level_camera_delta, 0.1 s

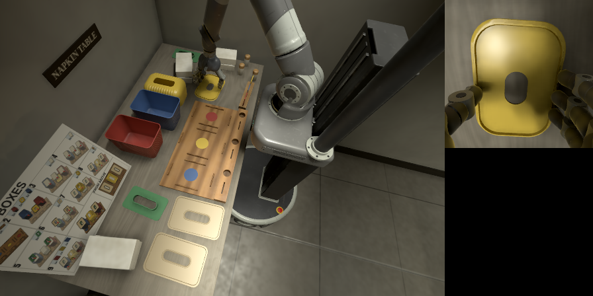R -20 798 852, 0 100 0, -94 0 34, 94, tips 0 -62 176, 30 59 178, 0 55 178, -30 55 178. Base. Camera 836, 6 88 48, 100 -7 0

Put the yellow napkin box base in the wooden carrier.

R500503500500500500492t500504500i500495500m500495500r500495500 B500500500
